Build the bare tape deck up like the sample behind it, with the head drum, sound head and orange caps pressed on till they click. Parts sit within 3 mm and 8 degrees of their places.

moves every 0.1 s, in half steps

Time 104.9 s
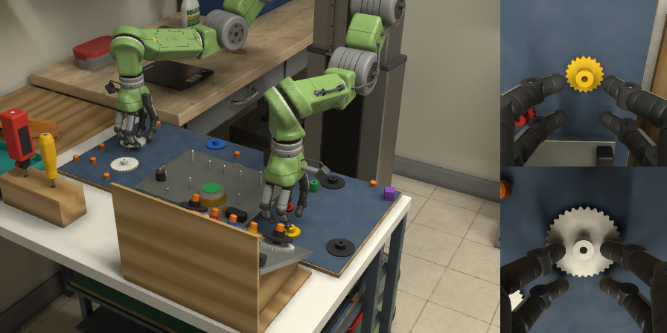C530 R428691614500600501553499584029t518477647i518522647m482522647r482478647e484637665 L518686517499600500447499415031t518523646i518476647m482477647r482523647e558634582

R502500502 L495510503
R502500502498500500500 L495512503
L497514504
L497514504498498502500
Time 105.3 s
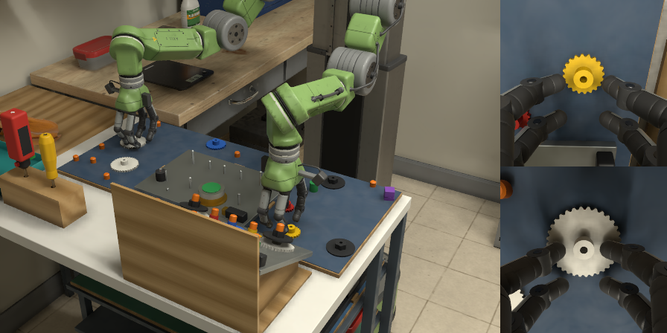C530 R428691614500600500553500584029t518477647i518522647m482522647r482478647e484637666 L516690517499600500447499415031t518523646i518476647m482477647r482523647e558634583

L499514504
L501510504
Ri500500499
hold
hold
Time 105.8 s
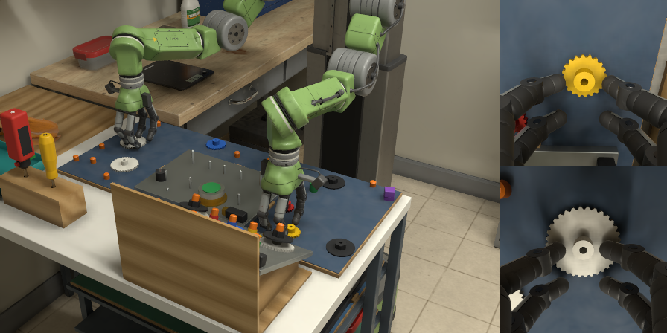C530 R428691614500600500553500585028t518478646i518522646m482522647r482478647e484637666 L516692518499600499448499415031t518523646i518476647m482477647r482523647e558634583

Ri500501500
R502500502
L502500502
R502498502
R502496502i500501501
hold
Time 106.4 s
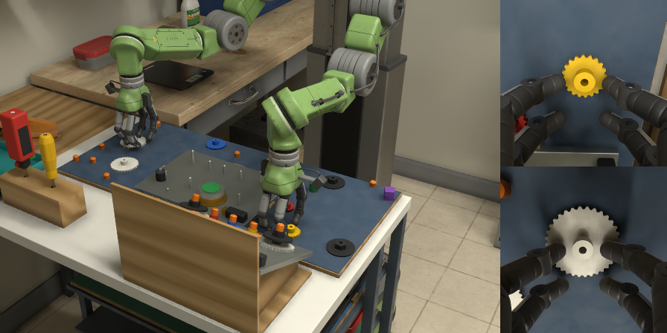C530 R428691614500600500553500585029t518478646i518523646m482522647r482478647e484637666 L516692518499600499448499415031t518523646i518476647m482477647r482523647e558635584

R502498502
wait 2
Lt500496501i500503501
Lt500493499i500507498
Lt500492499i500507498
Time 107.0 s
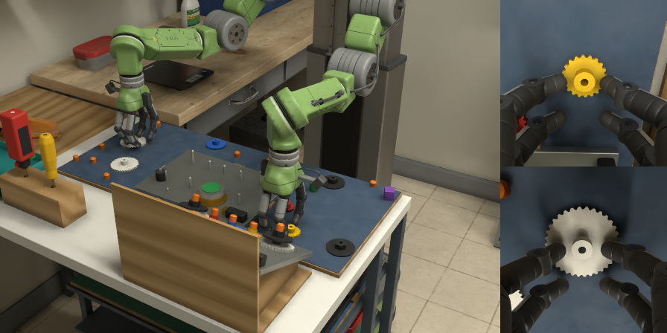C530 R428691614500600500553500584030t518478646i518523647m482522647r482478647e484637666 L516692518499600499448499415025t518520646i518479647m482477647r482523647e558635584

Lt500491498i500507498
Li500507498
Lt500493499
Lt500494499
